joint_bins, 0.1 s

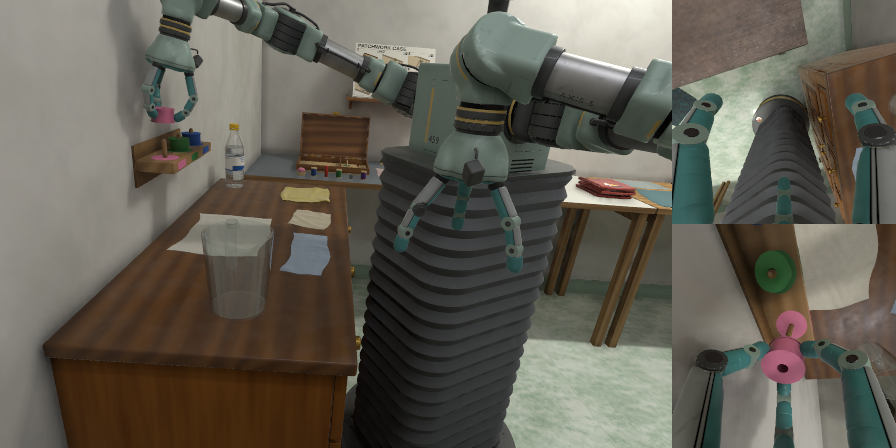R joints 114 27 -107 56 -110 106 67, 663 -263 454, 20 -5 -98, -27 96 -10, 41, tips 0 -28 146, 25 14 146, -25 15 146. L joints 94 67 -77 128 -124 127 2, 364 319 355, 0 0 -100, 97 -26 0, 142, tips 0 82 147, 71 -41 147, -71 -41 147. Torso joints 394. Base. Camera 776 696 565, -47 -81 -35, -88 47 7

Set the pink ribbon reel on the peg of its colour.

125 130 129 131 127 125 131 47 128 128 128 128 128 128 128 128 128 128 128 128 128 128 128 128 255 128 128 128 128 128 128 128 128 128 128 128 128 128
